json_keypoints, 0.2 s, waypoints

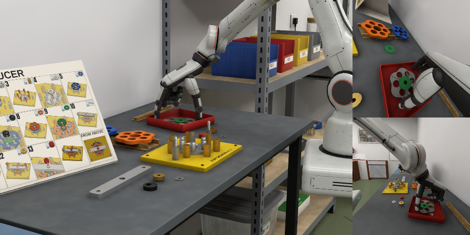R 618 -198 31, -1 1 -100, 96 28 -1, 84, tips 21 -6 177, 21 138 178, 9 62 105, -14 57 92, -30 56 84. Base. Camera 159 1693 501, 23 -94 -24, -97 -24 0
{"arm": {"points": [618.6, -198.5, 151.2, 567.5, -212.5, 31.6, 667.5, -183.0, 30.9], "thumb": [21.3, -5.7, 176.7], "index": [21.1, 137.8, 178.3], "middle": [9.0, 61.9, 105.4], "ring": [-13.9, 57.1, 92.1], "little": [-30.1, 55.9, 83.9]}, "base": [0.0, 0.0, 0.000]}

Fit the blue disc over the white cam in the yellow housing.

{"arm": {"points": [618.6, -198.8, 165.3, 567.5, -213.0, 45.7, 667.4, -183.4, 44.9], "thumb": [21.1, -5.4, 176.7], "index": [21.2, 137.6, 178.1], "middle": [9.0, 62.0, 105.7], "ring": [-13.9, 57.2, 93.3], "little": [-29.7, 56.0, 83.9]}, "base": [0.0, 0.1, 0.000]}
